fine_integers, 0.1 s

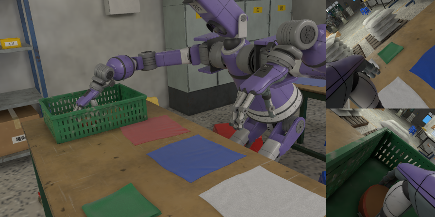R 691 -290 36, 0 0 -100, 100 5 0, 86, tips 15 -4 125, 22 96 126, 4 99 126, -13 95 122. L 464 438 201, 0 0 -100, -99 14 0, 96, tips 15 12 123, 21 -106 124, 4 -106 125, -13 -107 122. Camera 988 913 471, -46 -83 -32, -86 51 -7
69088,-28983,3569,-21644,-22738,-19,8629,1471,-395,12526,2156,9592,12605,378,9875,12569,-1279,9507,12234,46383,43755,20114,20523,-23733,33,9600,1509,1205,12307,2108,-10569,12422,402,-10623,12529,-1250,-10690,12154

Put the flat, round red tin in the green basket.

69022,-29002,3514,-21638,-22729,17,9120,1466,-692,12475,2156,10130,12555,378,10368,12570,-1281,10103,12234,46381,43750,20110,20523,-23733,32,9600,1509,1205,12307,2108,-10569,12422,402,-10622,12529,-1250,-10690,12154
